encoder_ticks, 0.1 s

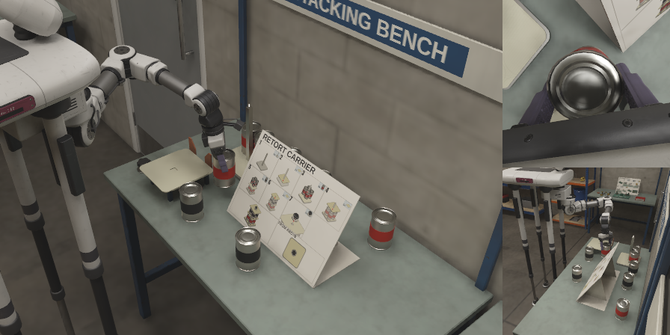R joints -33 96 92 125 96 76 -50, 613 -227 952, 14 -15 -98, -69 -72 1, 73. Torso joints 687. Base. Camera -450 -1278 2040, 60 53 -60, 66 -75 0
1670,3135,3098,3476,3135,2917,1485,73,687,0,0,2048

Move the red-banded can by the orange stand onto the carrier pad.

1686,3156,3073,3400,3107,2946,1380,63,687,0,0,2048
